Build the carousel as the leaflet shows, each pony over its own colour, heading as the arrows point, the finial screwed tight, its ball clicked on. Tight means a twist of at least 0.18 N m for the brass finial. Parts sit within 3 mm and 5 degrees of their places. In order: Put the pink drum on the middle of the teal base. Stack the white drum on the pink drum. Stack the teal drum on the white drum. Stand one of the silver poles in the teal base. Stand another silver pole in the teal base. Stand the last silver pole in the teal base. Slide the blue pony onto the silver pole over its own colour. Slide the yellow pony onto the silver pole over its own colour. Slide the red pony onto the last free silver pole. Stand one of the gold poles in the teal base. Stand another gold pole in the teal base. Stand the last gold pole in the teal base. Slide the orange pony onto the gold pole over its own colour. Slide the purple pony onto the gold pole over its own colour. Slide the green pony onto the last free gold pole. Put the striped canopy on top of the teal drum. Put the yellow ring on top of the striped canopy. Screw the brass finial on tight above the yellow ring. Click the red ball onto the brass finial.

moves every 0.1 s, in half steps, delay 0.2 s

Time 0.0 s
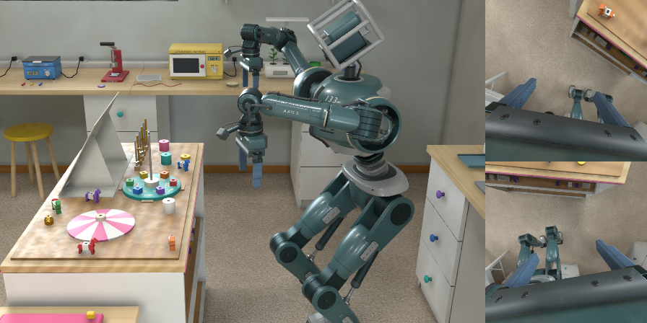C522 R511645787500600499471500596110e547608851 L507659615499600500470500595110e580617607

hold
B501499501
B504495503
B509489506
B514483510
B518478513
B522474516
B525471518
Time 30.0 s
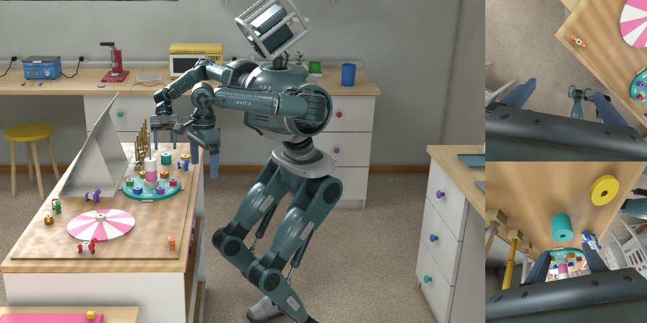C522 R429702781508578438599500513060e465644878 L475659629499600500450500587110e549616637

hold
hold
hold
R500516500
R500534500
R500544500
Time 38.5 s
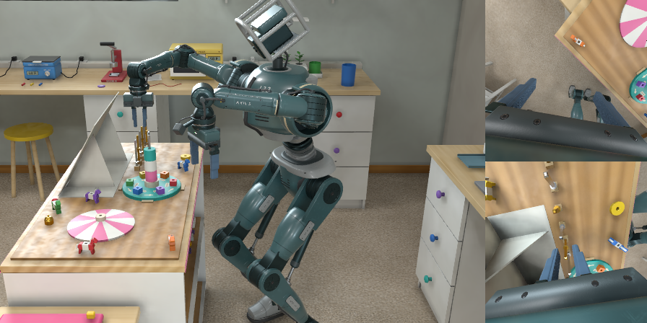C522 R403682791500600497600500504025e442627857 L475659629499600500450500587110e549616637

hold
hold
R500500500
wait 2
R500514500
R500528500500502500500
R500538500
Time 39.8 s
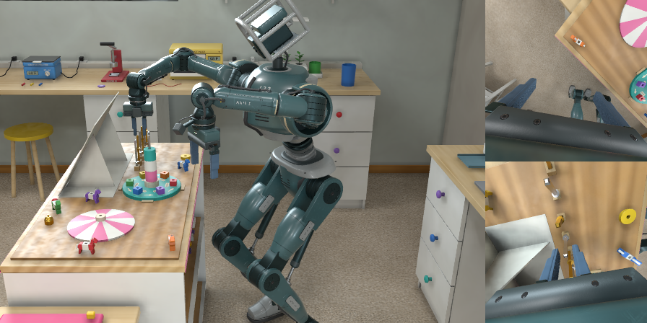C522 R403692792499600499600501503025e442629857 L475659629499600500450500587110e549616637

hold
R500500500502500500475
hold
hold
hold
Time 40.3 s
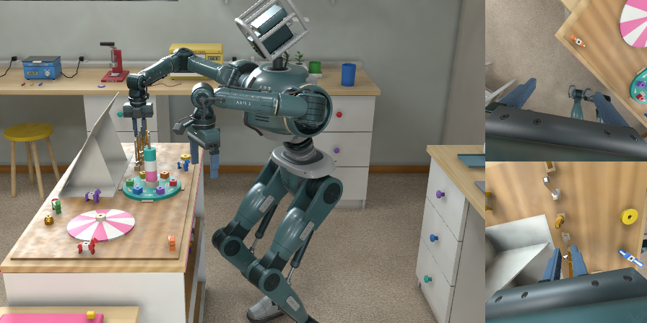C522 R403693792499600500600501503007e442629857 L475659629499600500450500587110e549616637

hold
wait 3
R500482500
R502466499
R513458489498496500500
R525462473499490498500
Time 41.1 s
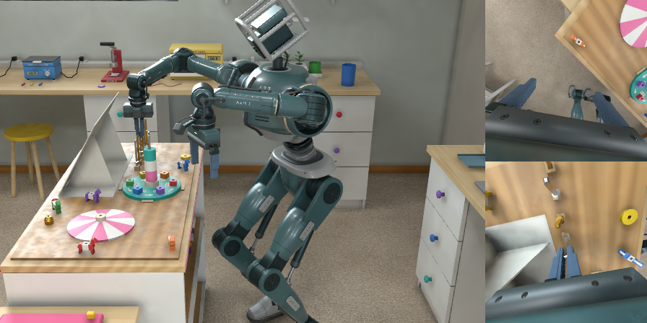C522 R403690792499600500600501503006e442629857 L475659629499600500450500587110e549616637

R545468449500482498500
R560476428500476500500e480470462
R562482412500474500500e473464448
R552486403500474500500e468464435
R533490397500474500500e464468417
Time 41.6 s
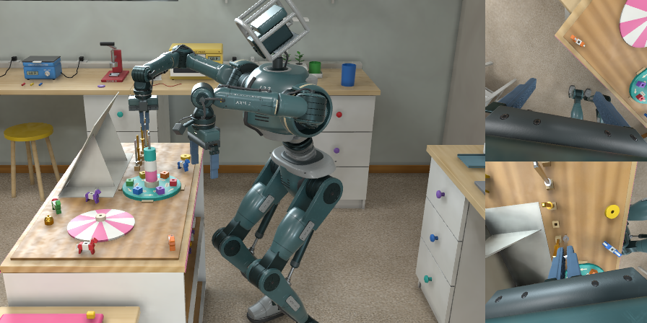C522 R413682781499600500599501517006e438623850 L475659629499600500450500587110e549616637

R513492394498474500500e466472408
R494492396498474500500
R480494401498474500500
R475498414500478502500
R477504433500482502500
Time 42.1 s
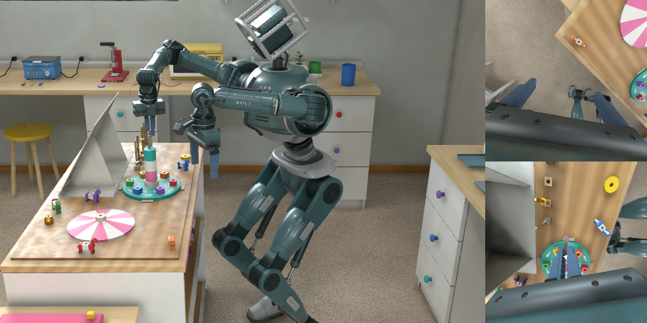C522 R418680754500600500592500540006e430616826 L475659629499600500450500587110e549616637

R482506457500488502500
R487508476498494500500
R495506488498496500500
hold
hold
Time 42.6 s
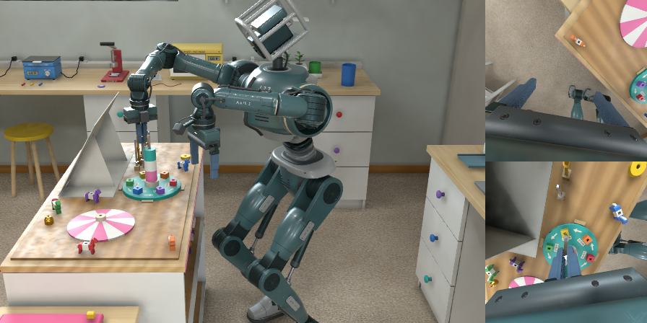C522 R414681741500600499586500550006e428618815 L475659629499600500450500587110e549616637

R500500500
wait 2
R498510501
R497520503502502500500
R498522501
R500520500
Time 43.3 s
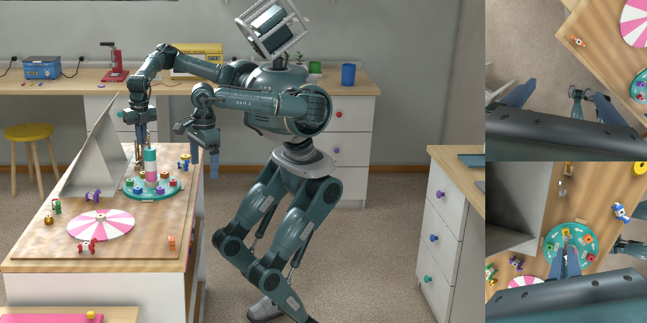C522 R414683740500600499586500551006e427618815 L475659629499600500450500587110e549616637

R500522500
R500524502
R500522500
R500516500
hold
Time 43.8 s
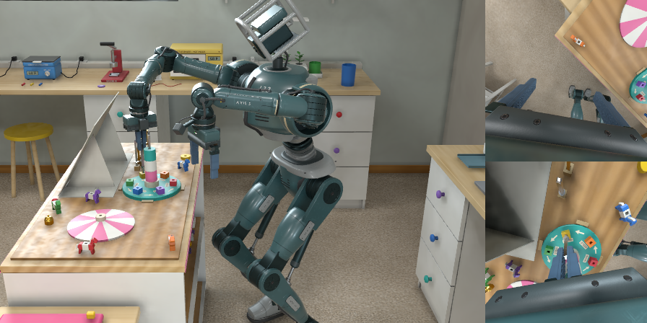C522 R414689740500600500586500550006e427621814 L475659629499600500450500587110e549616637

hold
R500502500500500500518
hold
R500500500
hold
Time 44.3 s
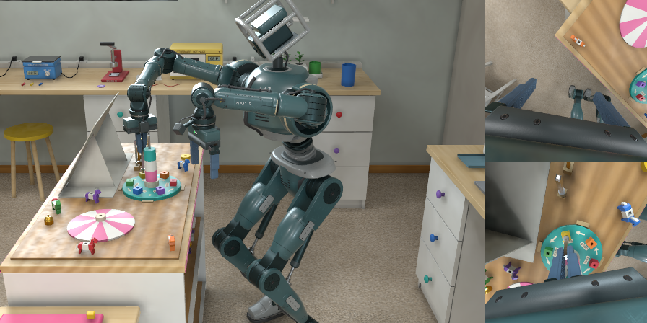C522 R414690740500600500586500550019e427621814 L475659629499600500450500587110e549616637

R500494500
R500482500
R500468500e506480501
R497458503500502500500
R495458513500506500500
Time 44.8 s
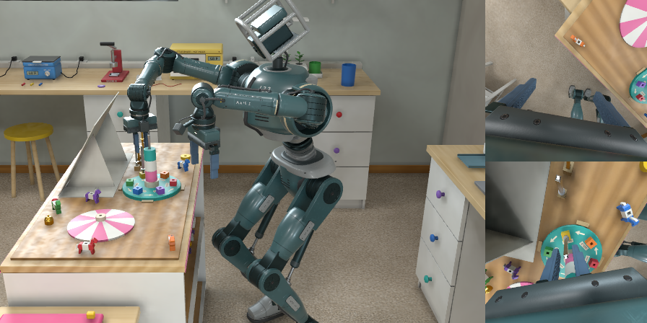C522 R414687741500600500586500550024e427619815 L475659629499600500450500587110e549616637

R484470541500514500500
R474484568500520500500
R468498585500524500500
R470504583500526500500
R473510572500522500500
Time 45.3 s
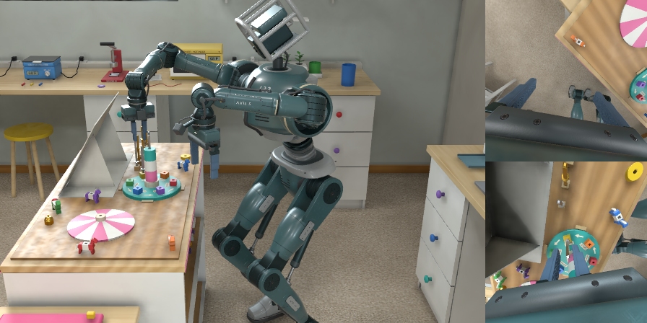C522 R409680751499600500591501541024e429618826 L475659629499600500450500587110e549616637

R478514557500518498500e512508544
R487516536500512498500
R493514519500508500500
R496510507
hold
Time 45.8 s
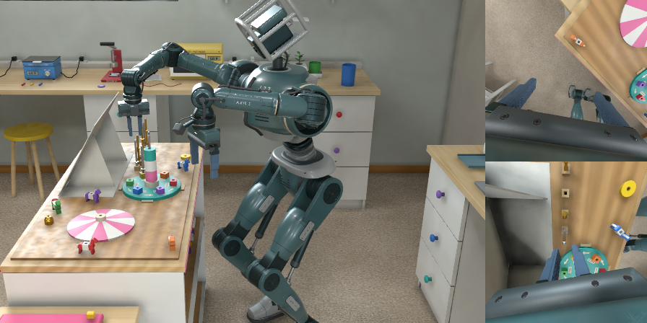C522 R404683765500600499597500525024e432620836 L475659629499600500450500587110e549616637

hold
hold
hold
R500514500500502500500
R498528500500504500500
R498538501500506500500
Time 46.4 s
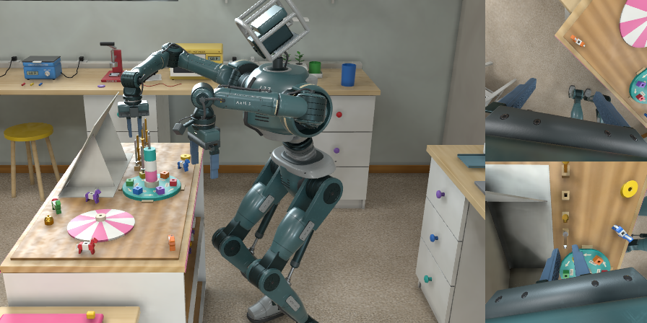C522 R403685766500600499597500524024e432621836 L475659629499600500450500587110e549616637

R498538500500506500500
R500530500500504500500
R500520500500504500500
hold
hold
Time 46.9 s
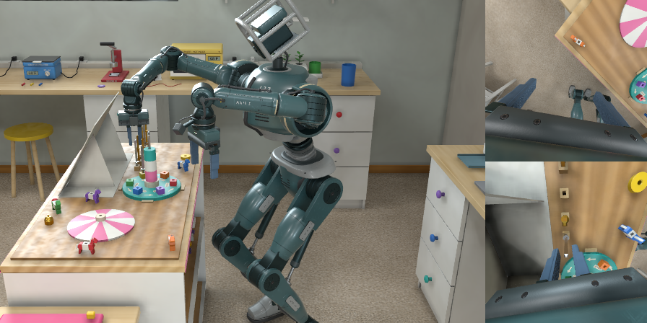C522 R403693766500600499598500519024e431624836 L475659629499600500450500587110e549616637

R500500500
R500500500500500500476
hold
hold
hold
hold
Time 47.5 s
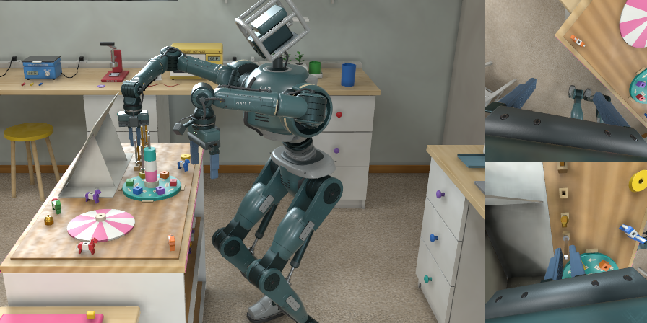C522 R403693766500600499598500519006e430624836 L475659629499600500450500587110e549616637

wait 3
R500484500
R500466498500498500500
R500446498500494500500
R499440494500488500500
R494430480500480500500e502470482
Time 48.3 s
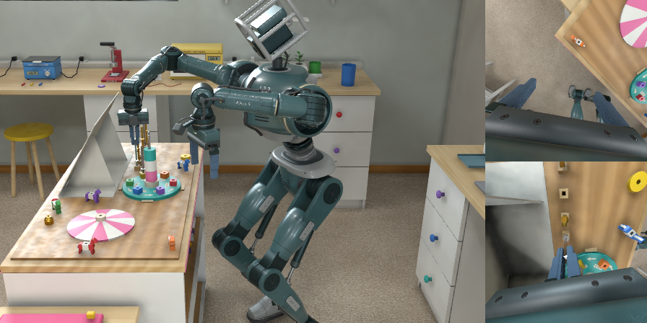C522 R403689766500600499598500520006e431622836 L475659629499600500450500587110e549616637

R486422462500474500500e497464460
R480430438500468500500e491468434
R476452418500466500500
R478476404500466500500
R483492397500468502500
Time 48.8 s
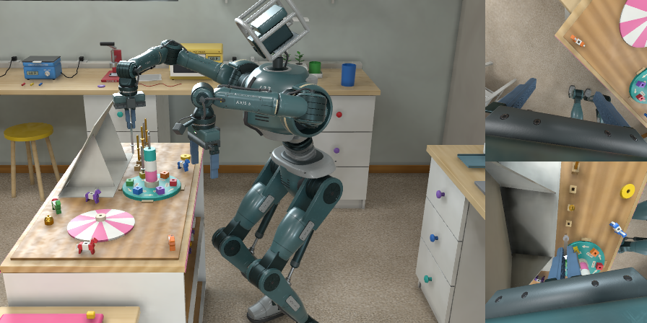C522 R400671756500600500591500541006e430615823 L475659629499600500450500587110e549616637

R496504396500468502500
R510512396500466502500
R528518400500466502500
R541520405500466502500
R549522413500468502500e513506429
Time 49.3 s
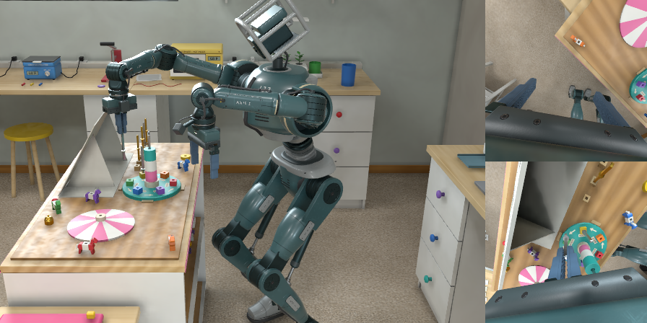C522 R399671729500600500575500566006e429617797 L475659629499600500450500587110e549616637

R551526422500470500500e515508436
R546532437500474500500
R538534453498478500500
R523530473498484500500
R511522486500490500500
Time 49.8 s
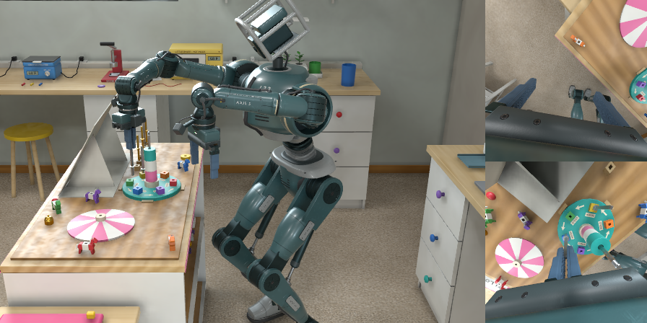C522 R412678709500600500555500584006e432620782 L475659629499600500450500587110e549616637

R503514495
R500506498
hold
hold
hold
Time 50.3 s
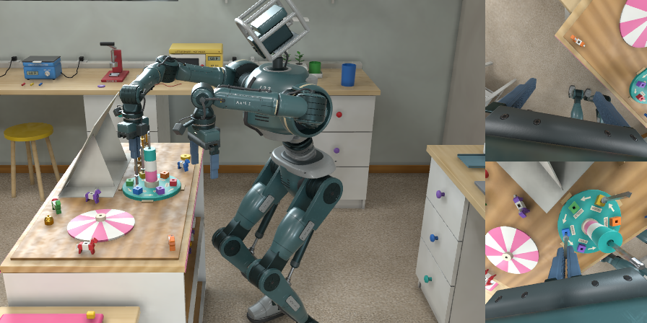C522 R414682706500600500549500587006e432622780 L475659629499600500450500587110e549616637

R500510502498500500500
R498518501
R498522501499500498500
R500520500
R500522500
R500524500
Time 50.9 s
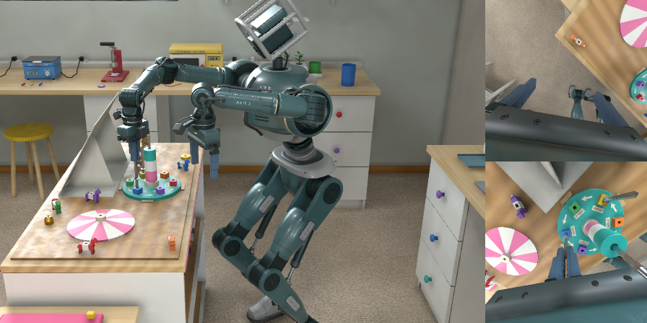C522 R414686707501600499549500587006e431624781 L475659629499600500450500587110e549616637

R500520500
R500514500
R500508500
hold
hold
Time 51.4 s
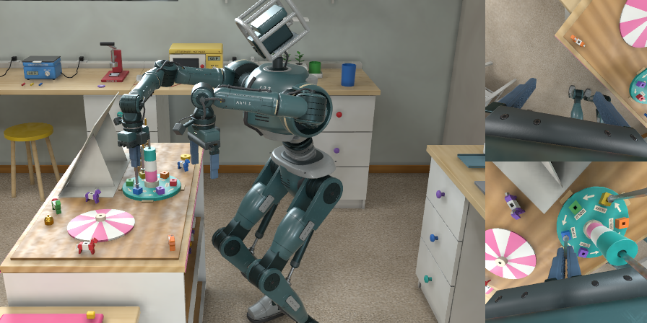C522 R414690707501600499549501587006e431626781 L475659629499600500450500587110e549616637

R500502500500500500518
R500498500
R500482500
R500462500
R500446508500498500500
R499442522500494500500
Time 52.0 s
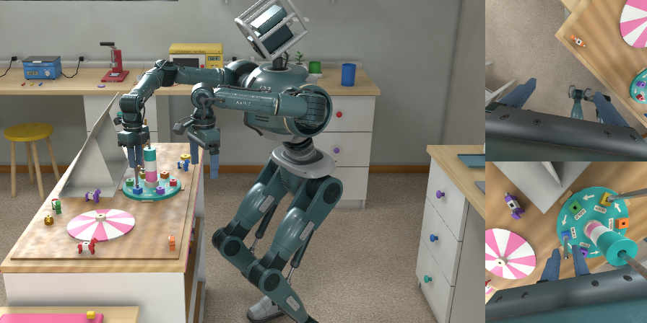C522 R414688707501600499549501587024e431624781 L475659629499600500450500587110e549616637

R495454554500490500500
R493470583500488500500
R490484602500486500500e484480601
R489494608502486500500e490486604
R490502611502486499500e493498605
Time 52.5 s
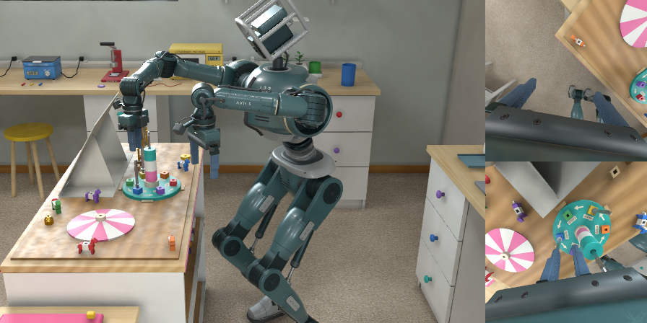C522 R413676720500600498543501590024e428618798 L475659629499600500450500587110e549616637

R490506611502486499500e500504605
R490506611500486500500
R490506611500486500500
R490506611502486499500
R491508609502486499500
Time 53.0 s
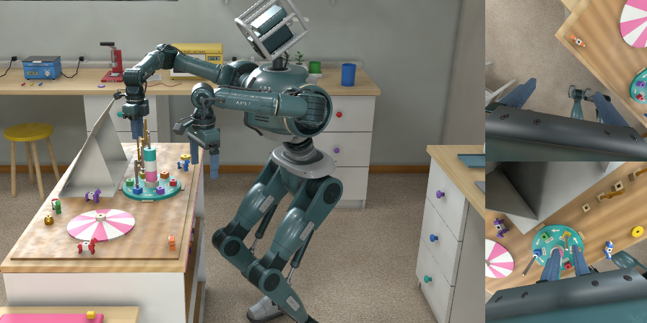C522 R410677748500600498531502595024e429619826 L475659629499600500450500587110e549616637

R491508609502486499500
R491506609502486500500e536520589
R491506609500486500500e541524586
R491506609500486500500e545528580
R491508609500486498500e546530573
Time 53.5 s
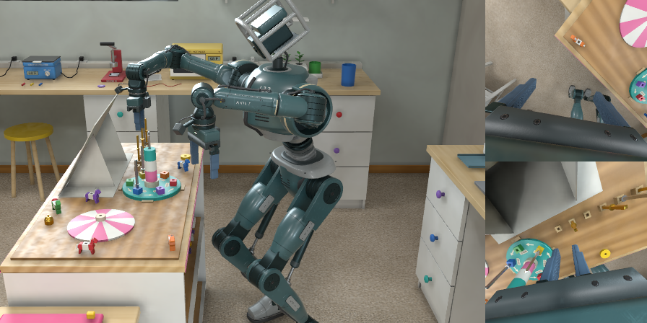C522 R407678777499600499518501598024e437625850 L475659629499600500450500587110e549616637

R491508609502486499500
R489508606502486500500
R490508601502486500500
R492512586500488500500
R494514568500492500500
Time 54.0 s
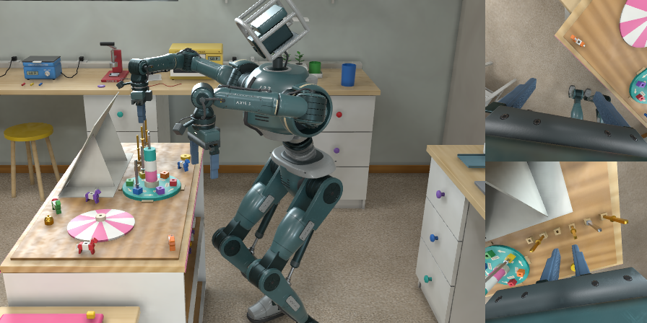C522 R403680805500600500505500600024e450634867 L475659629499600500450500587110e549616637

R497514547502494500500
R498512526502496500500
R497508512
hold
hold
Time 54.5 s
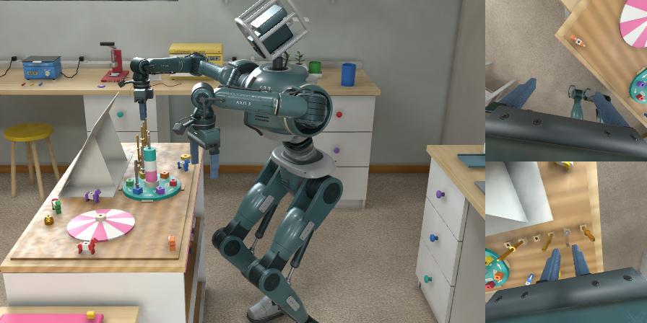C522 R402683819499600500499500600024e456638872 L475659629499600500450500587110e549616637

hold
hold
R500514500
R500530500
R500538502
R500536502
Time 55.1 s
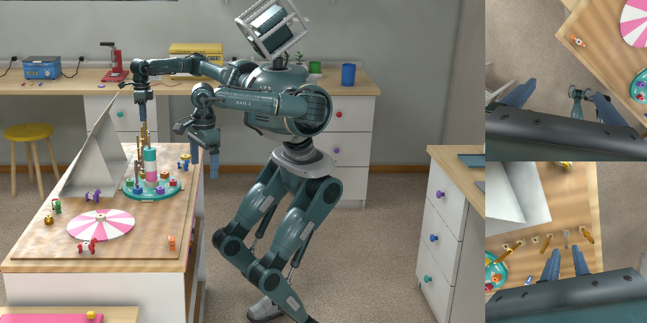C522 R402686819499600500499500600024e456639872 L475659629499600500450500587110e549616637

R500528500
R500520500
hold
hold
R500500500
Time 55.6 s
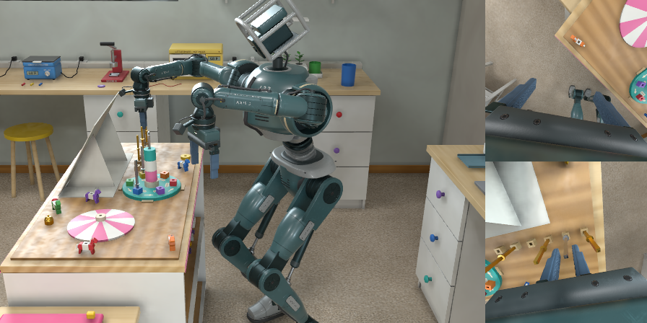C522 R402693819499600500499500600024e456640872 L475659629499600500450500587110e549616637

R500500500500500500476
hold
hold
hold
hold
hold
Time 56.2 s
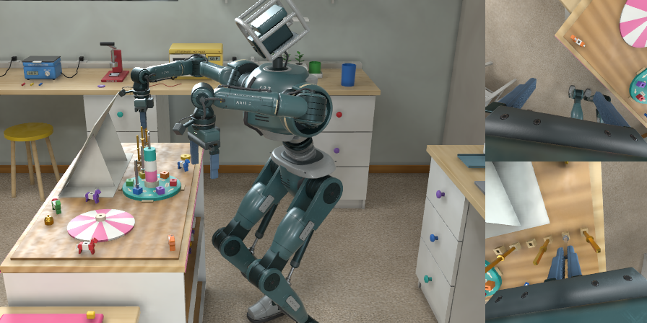C522 R402693819499600500499500600006e456640872 L475659629499600500450500587110e549616637

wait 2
R500482500
R503466497
R512458484
R526462469
R546470445
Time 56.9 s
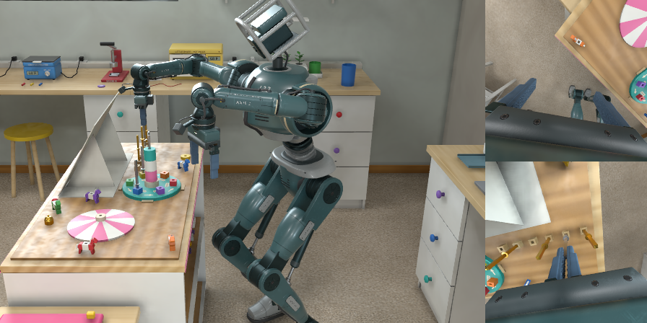C522 R403686817499600500499500600006e456639872 L475659629499600500450500587110e549616637

R563480427
R569488416
R568492411e470474472
R565494409e463464465
R561492406
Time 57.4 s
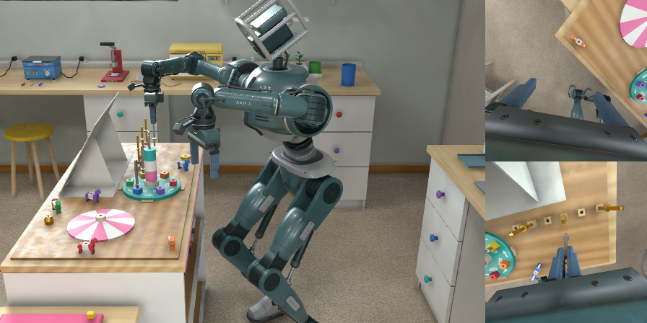C522 R418682800499600501499499600006e451635868 L475659629499600500450500587110e549616637

R558494403
R553494399
R545494398
R540494394e451456404
R534494393e457458395
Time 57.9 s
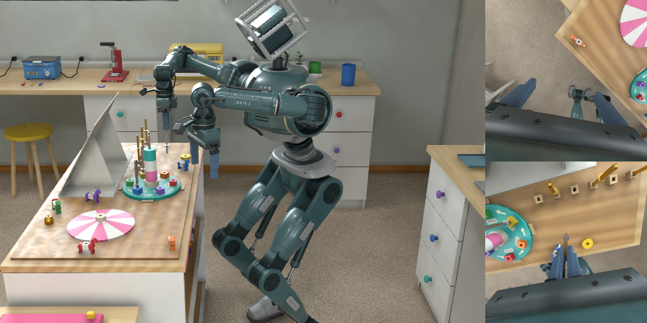C522 R433681775500600501499499600006e438625850 L475659629499600500450500587110e549616637

R528494390e464464391
R522496388e471472388
R518496389e479478388
R513496392e489484392
R510500396e496490396
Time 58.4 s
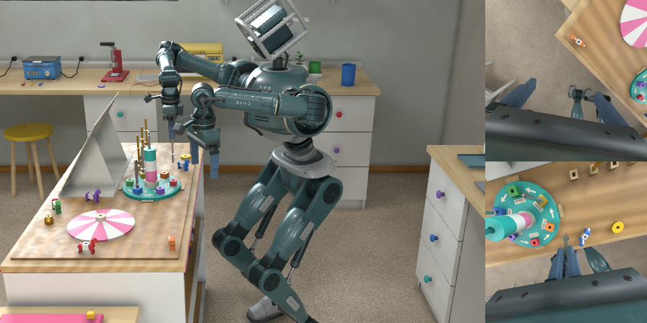C522 R441680747500600500499500600006e429616821 L475658629499600500450500587110e549616637

R507502409
R505504427
R501508451
R501510471
R499508485
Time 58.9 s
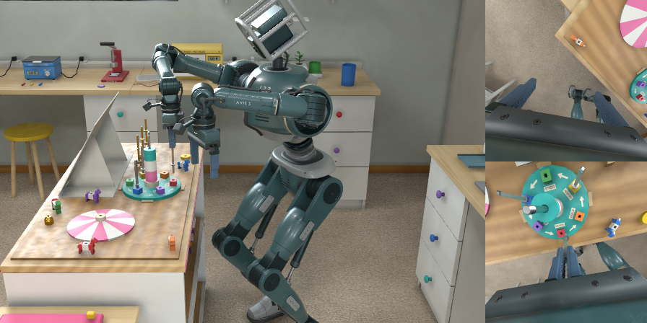C522 R444681725501600500499500600006e429615800 L475659629499600500450500587110e549616637

hold
hold
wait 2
R500512502498498500500
R498524501
R498526501
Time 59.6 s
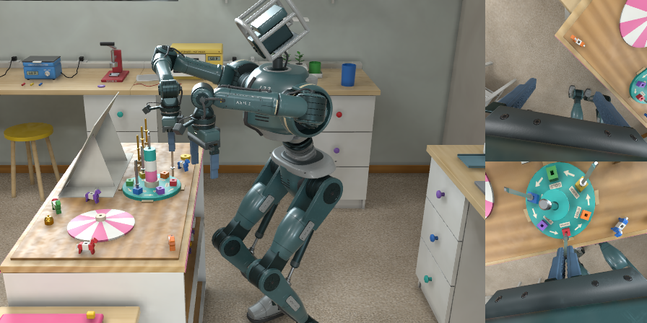C522 R443682724501600499498501600006e429616798 L475659629499600500450500587110e549616637

R498520500
R500520500
R498528500
R500522500
R500514500
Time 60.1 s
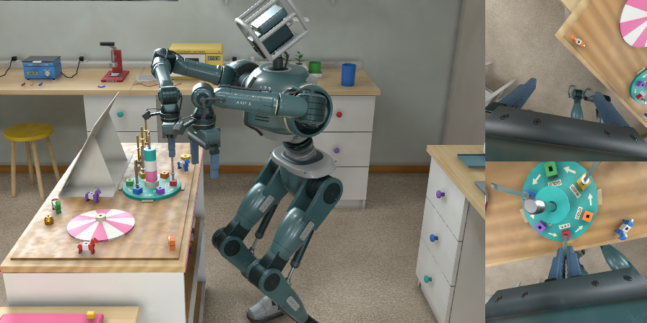C522 R443688724502600499498501600006e428620798 L475659629499600500450500587110e549616637

R500508500
hold
hold
R498502500500500500518
R500496500
R500478500
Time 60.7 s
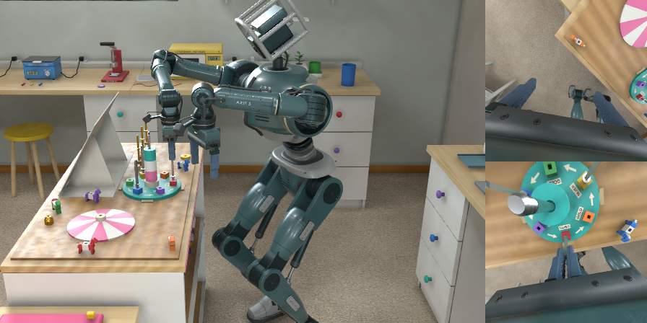C522 R443690724501600499498501600009e427620798 L475659629499600500450500587110e549616637

R502460500
R502456509499504498500
R503462523499510496500
R504480550500522492500e500486553
R509498574500530490510
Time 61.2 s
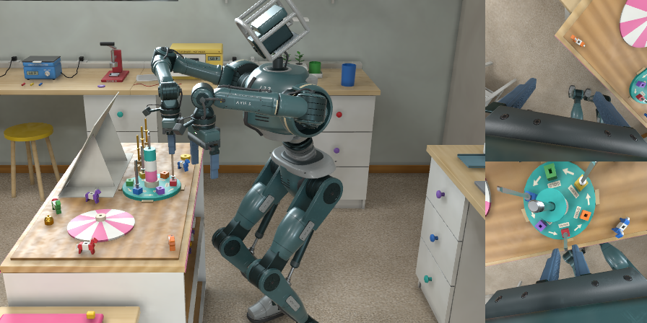C522 R443682726502600498501502600024e428617802 L475659629499600500450500587110e549616637

R510510587499534487500
R511516591497536485500
R511518591497538487500
R512524589497538487500
R511534585497536487500
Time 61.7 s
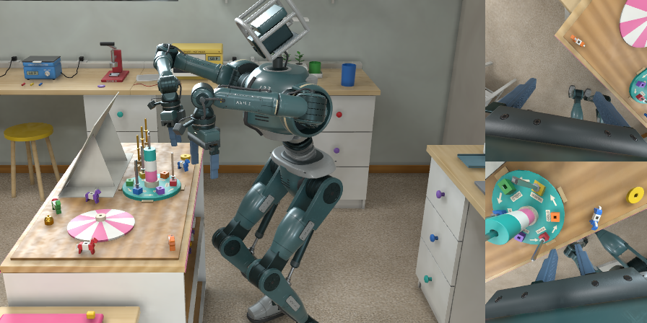C522 R446684751513599494535502594034e429620826 L475659629499600500450500587110e549616637

R508546578495536486500
R506556561495534488500e531536577
R504560542496530491500
R503550523497522495500
R500536510497514495500
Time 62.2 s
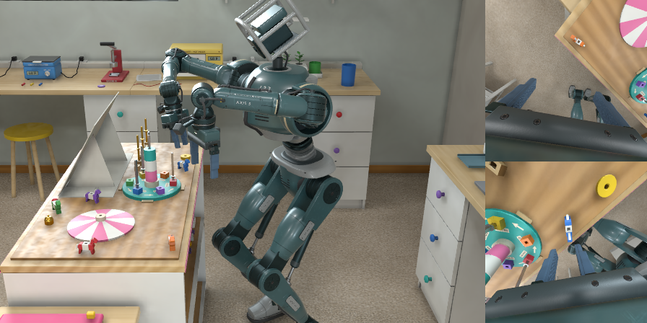C522 R448696766519597485560501580034e436629849 L475659629499600500450500587110e549616637

R500520502499508498500
hold
hold
R500500500
hold
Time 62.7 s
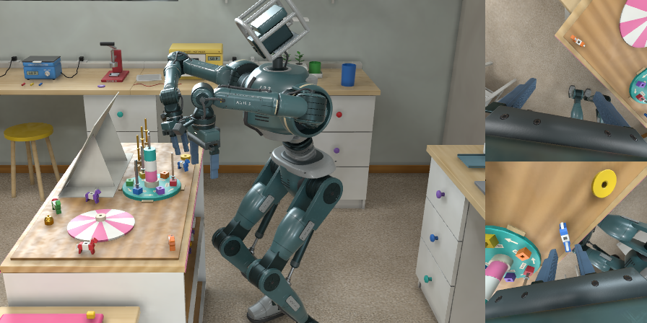C522 R448701767520596482565500576034e437632851 L475659629499600500450500587110e549616637

hold
R500518500
R501538502
R501550502
R501550502502500500500
R500540502
R500526500
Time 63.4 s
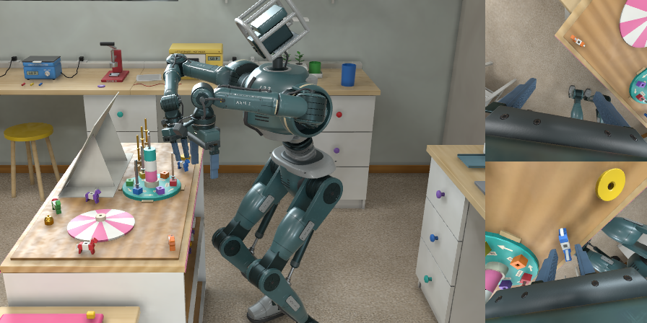C522 R448710767520596483565500576034e435635850 L475659629499600500450500587110e549616637

R500512500
hold
hold
R500500500500500500473
hold
hold
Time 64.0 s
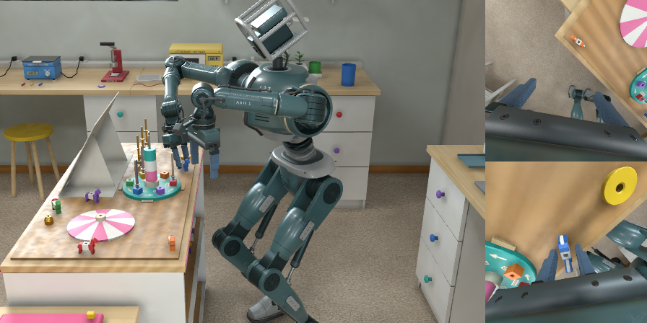C522 R448713767520596483565500576034e435636849 L475659629499600500450500587110e549616637

hold
hold
hold
hold
hold
R500484500
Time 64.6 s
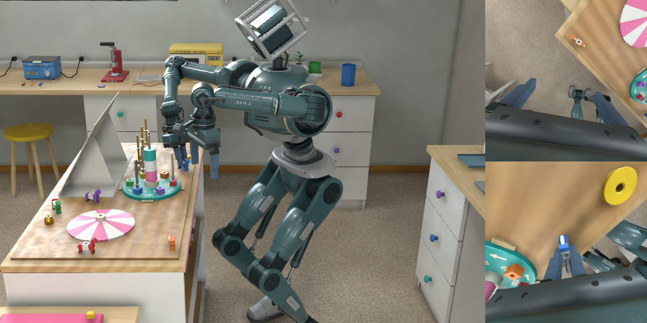C522 R448713767520596483565500576015e435636849 L475659629499600500450500587110e549616637

R501464496500498500500
R503440486e500474498
R508424475500496498500e495462486
R513416456500494498500
R517418436500494500500
